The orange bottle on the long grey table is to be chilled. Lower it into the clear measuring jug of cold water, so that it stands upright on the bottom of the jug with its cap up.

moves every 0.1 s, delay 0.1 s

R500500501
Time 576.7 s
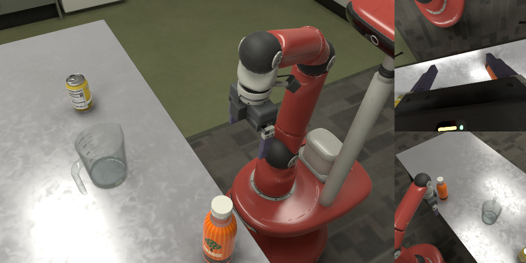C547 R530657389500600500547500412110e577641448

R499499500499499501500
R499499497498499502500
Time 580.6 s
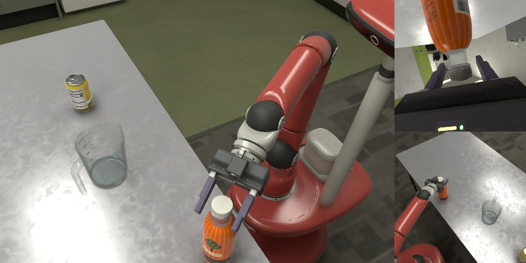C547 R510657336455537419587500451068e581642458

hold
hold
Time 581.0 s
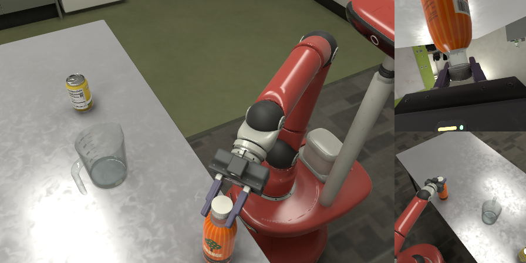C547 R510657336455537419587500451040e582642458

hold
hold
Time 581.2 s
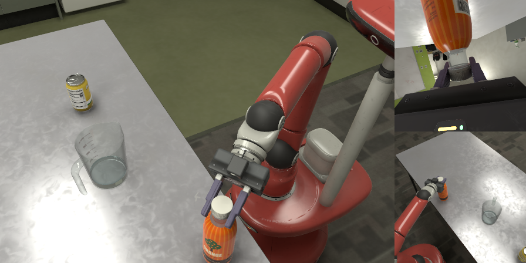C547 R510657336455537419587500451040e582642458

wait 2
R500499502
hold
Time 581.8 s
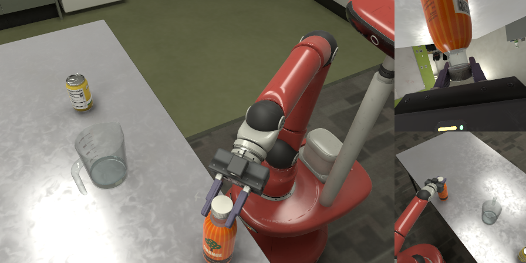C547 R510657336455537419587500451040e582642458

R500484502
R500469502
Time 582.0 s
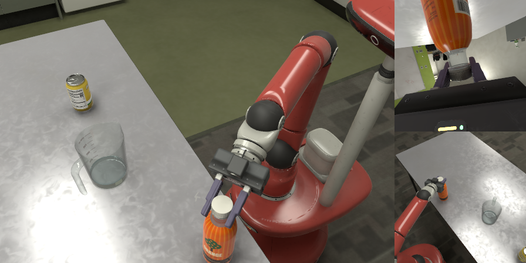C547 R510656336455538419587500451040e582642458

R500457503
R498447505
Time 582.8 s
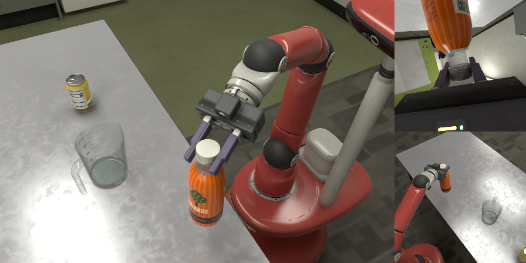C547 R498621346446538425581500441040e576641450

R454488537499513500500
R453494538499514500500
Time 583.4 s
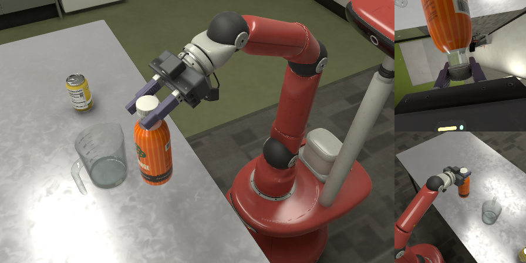C547 R469617368426537443561500421040e570640446

R454498538500513500500
R455499538500512501500
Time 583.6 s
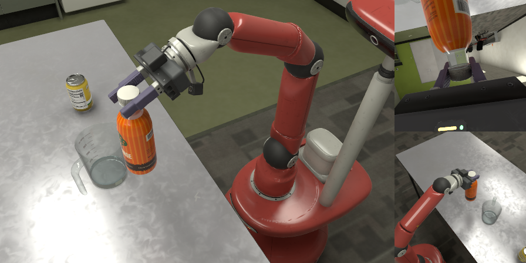C547 R459617375422538450554500416040e567641444

R456499538499511501500
R459498536499511500500
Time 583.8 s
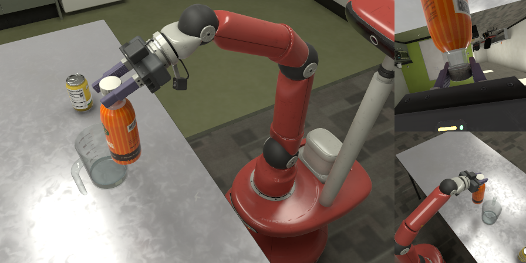C547 R449617383418538457546500411040e563641442

R463498532500509500500
R474499523500507500500
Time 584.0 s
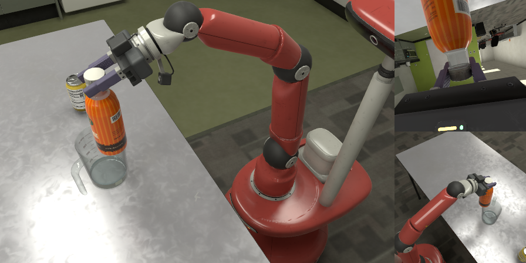C547 R441617390415538463540500408040e558642440

R484499515
R494498507500502500500
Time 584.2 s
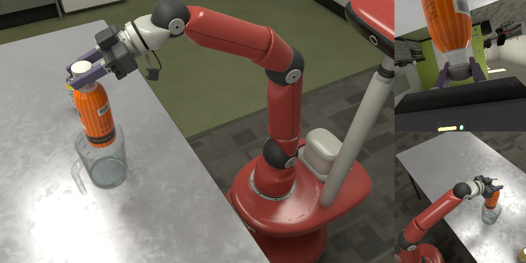C547 R435617394413538467536500407040e555642439

hold
hold
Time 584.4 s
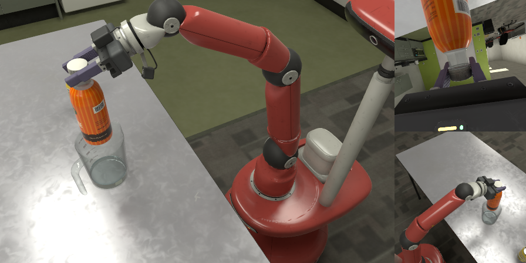C547 R434617395413538468535500406040e554642438

hold
hold
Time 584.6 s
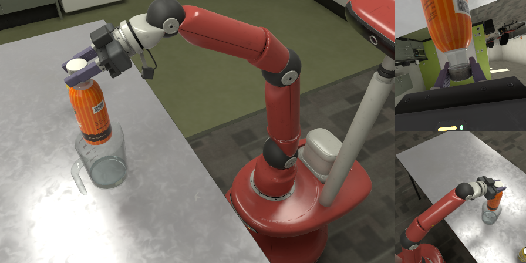C547 R434617395413538468535500406040e554642438

hold
R502498502
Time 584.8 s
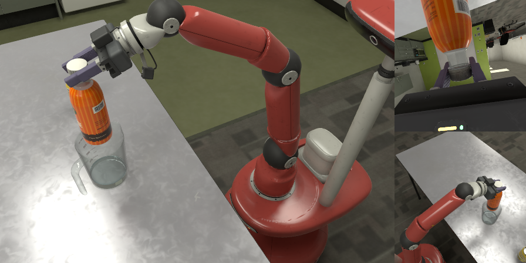C547 R434617395413538468535500406040e554642438

hold
hold
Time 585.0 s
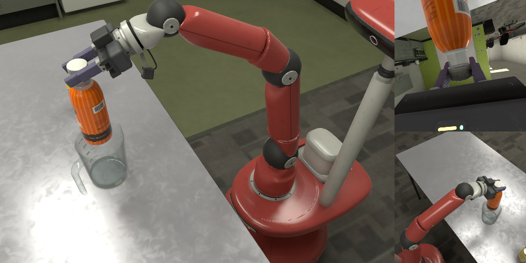C547 R434617395413538468535500406040e555642439

hold
R500505500
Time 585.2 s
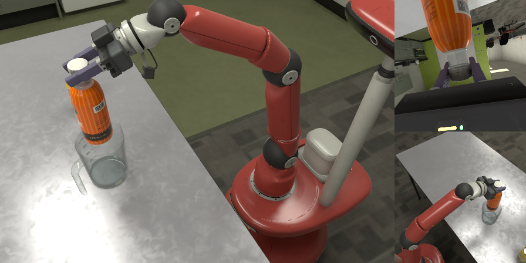C547 R435617395413538468535500406040e555642439

R500514500
R500528500
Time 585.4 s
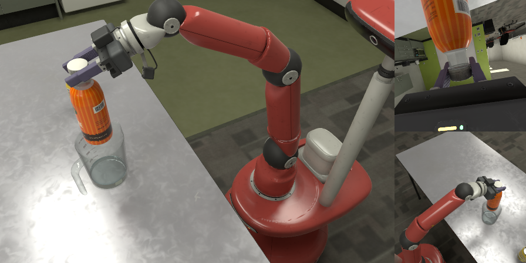C547 R434619395413538468535500406040e556642439

R500539501
R501547501
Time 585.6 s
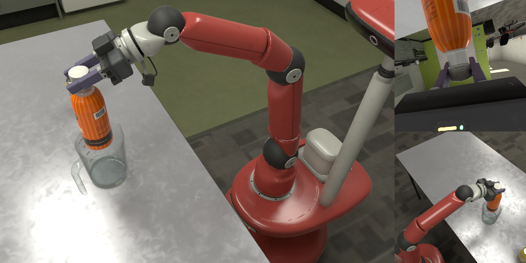C547 R434626395413537468535500406040e560641441

R501549501
R501547501
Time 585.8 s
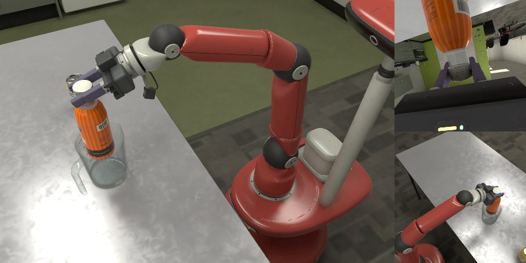C547 R434636395413537468535500406040e564641443

R501542502
R502532502
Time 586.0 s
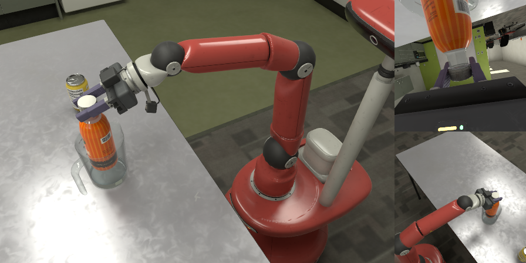C547 R434646394413537468535500406040e565641444

R502523502
R501515501
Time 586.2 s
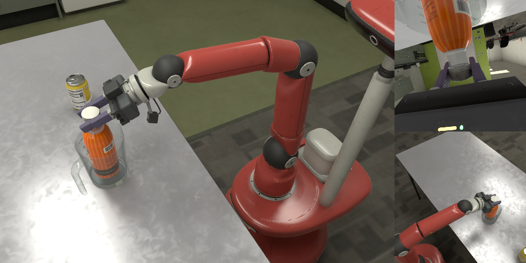C547 R434652395413537468535500406040e566641445

R500511501
R501505501
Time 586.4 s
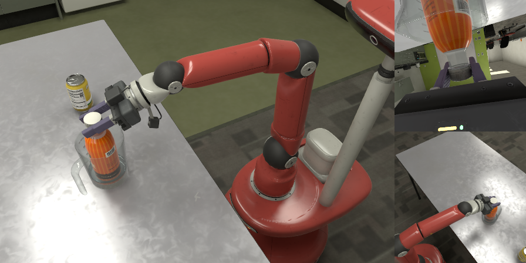C547 R434656395413538468535500406040e566641445

hold
hold
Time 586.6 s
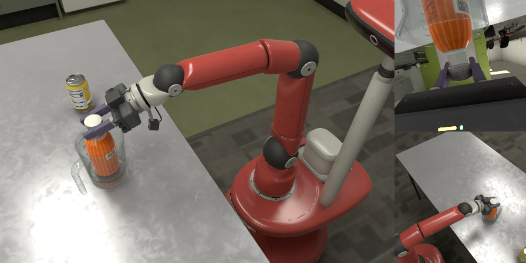C547 R434656395413537468535500406040e567641445

hold
R500501501500500500520
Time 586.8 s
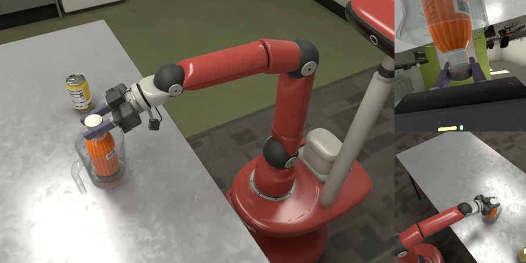C547 R434656395413537468535500406040e567641445

hold
hold
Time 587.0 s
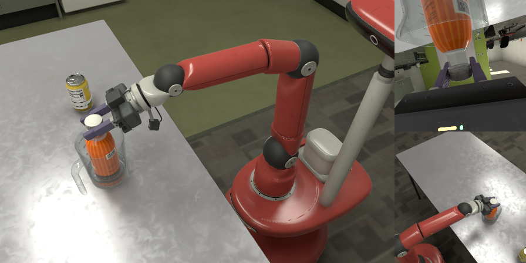C547 R434657395413537468535500406056e566641445

hold
R503497502500500500519
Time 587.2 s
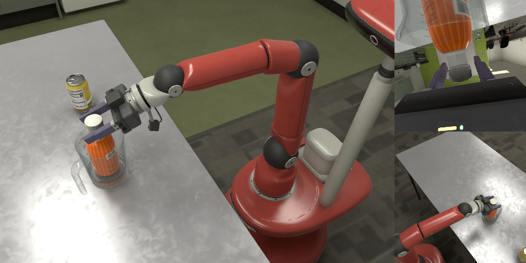C547 R434657395413537468535500406060e566641445

R507492503
R515483507500500500536
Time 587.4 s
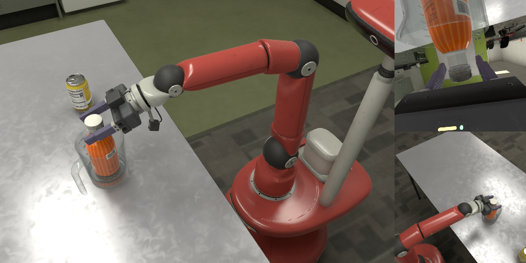C547 R435656395413537468535500406079e567641445

R525473511
R534468513
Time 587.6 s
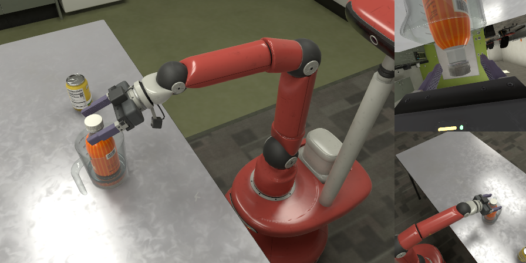C547 R438652396413537468535500406100e571640448

R537468514
R533474513
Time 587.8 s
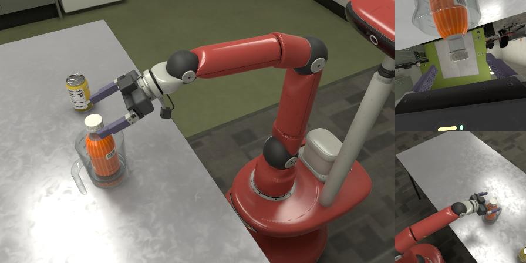C547 R444647398413537468535500406110e574641449

R523482510
R513490505
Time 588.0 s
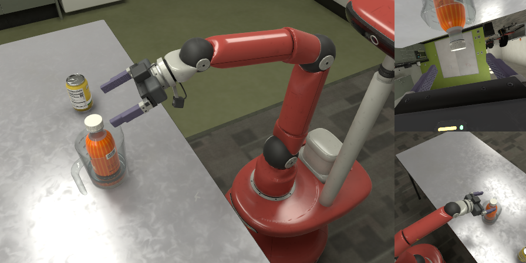C547 R452641401413537468535500406110e582641453

hold
R501499501
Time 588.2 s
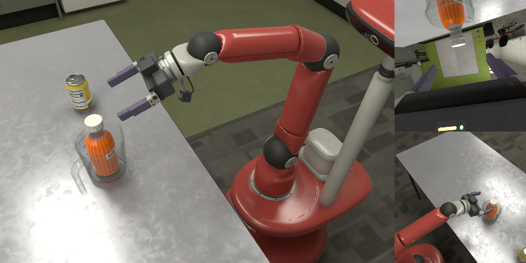C547 R454639402413537468535500406110e582641453

hold
hold
